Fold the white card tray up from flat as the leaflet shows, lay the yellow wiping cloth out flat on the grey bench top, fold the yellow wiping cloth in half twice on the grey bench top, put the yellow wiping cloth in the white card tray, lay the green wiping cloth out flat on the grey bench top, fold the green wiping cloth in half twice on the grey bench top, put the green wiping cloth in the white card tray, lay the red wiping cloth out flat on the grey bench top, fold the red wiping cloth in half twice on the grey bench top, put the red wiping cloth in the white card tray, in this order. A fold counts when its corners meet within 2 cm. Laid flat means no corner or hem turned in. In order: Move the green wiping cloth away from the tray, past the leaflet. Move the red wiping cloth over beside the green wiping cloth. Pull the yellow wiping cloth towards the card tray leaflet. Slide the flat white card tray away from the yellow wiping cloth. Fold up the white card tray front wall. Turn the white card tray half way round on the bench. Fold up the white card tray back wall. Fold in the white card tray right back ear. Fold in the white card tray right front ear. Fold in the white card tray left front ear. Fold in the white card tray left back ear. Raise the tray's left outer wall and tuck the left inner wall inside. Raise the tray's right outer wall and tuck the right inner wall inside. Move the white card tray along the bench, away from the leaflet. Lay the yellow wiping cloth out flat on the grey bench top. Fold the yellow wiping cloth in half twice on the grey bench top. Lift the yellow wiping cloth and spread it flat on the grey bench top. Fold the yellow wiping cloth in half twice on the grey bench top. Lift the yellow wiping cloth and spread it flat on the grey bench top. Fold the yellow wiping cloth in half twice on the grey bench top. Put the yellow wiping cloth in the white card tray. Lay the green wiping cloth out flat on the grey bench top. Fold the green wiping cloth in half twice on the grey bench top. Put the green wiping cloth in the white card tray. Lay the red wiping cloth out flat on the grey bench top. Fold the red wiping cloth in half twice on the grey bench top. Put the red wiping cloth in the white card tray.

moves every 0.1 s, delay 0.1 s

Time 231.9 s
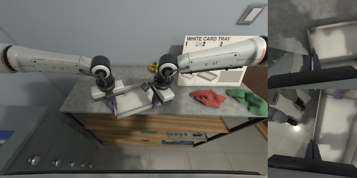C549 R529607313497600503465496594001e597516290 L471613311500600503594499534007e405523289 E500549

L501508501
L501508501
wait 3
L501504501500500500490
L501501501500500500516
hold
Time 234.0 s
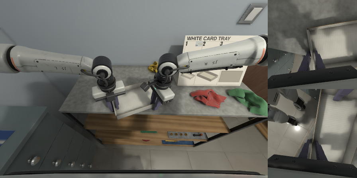C549 R529607313498600502465498594025e596516289 L471613311499600502594501534022e406523289 E500549

hold
L500498500
L500495500
L500493500
R500498500 L500494500500500500489
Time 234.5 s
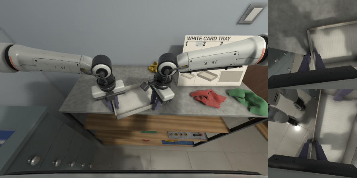C549 R529607313498600502465498594025e596516289 L471612311499600502594501534022e406523289 E500549

R500488500 L500497500
R500476499 L500499500500500500478
R501466499
R501461500500501500506e504480491
R504465502500506500500 L500501500
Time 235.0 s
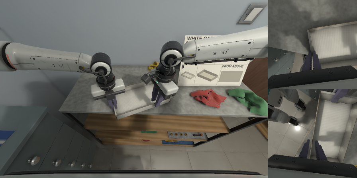C549 R529595313498600502465497594025e598512288 L471610311499600502594501534006e406522289 E500549

R509470505500512500512
R516473509499515500500
R522474513499516500511
R528477517500516500500
R533479519500516500506
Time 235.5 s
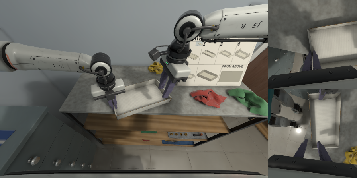C549 R537579318498600502489498599044e603505282 L471610311499600502594500534006e406522289 E500549

R538481522500515499500e514495487
R539483523500514499500
R525490515500509499500
hold
R500500500
